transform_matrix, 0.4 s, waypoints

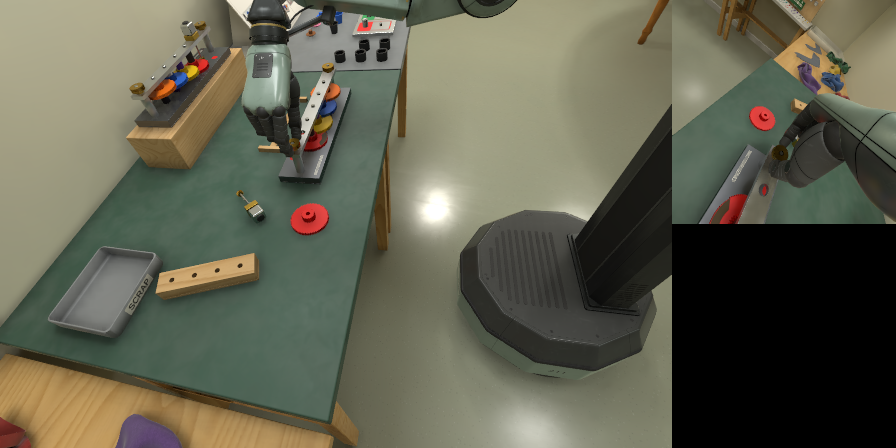R 697 185 916, 0 0 -100, 2 100 0, 14, tips 21 33 149, 21 79 150, 9 54 76, -14 52 67. Base. Camera 450 665 1310, 24 -58 -78, -97 -20 -15
matrix: -1.000 0.020 0.002 0.697 0.020 1.000 0.003 0.185 -0.002 0.003 -1.000 0.916; gripper: 0.014; thumb: 0.021 0.033 0.149; index: 0.021 0.079 0.150; middle: 0.009 0.054 0.076; ring: -0.014 0.052 0.067
base: 0.000 0.000 0.000

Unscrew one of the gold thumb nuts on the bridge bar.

matrix: -0.825 0.565 0.001 0.696 0.565 0.825 0.002 0.185 0.000 0.002 -1.000 0.916; thumb: 0.022 0.033 0.149; index: 0.021 0.078 0.150
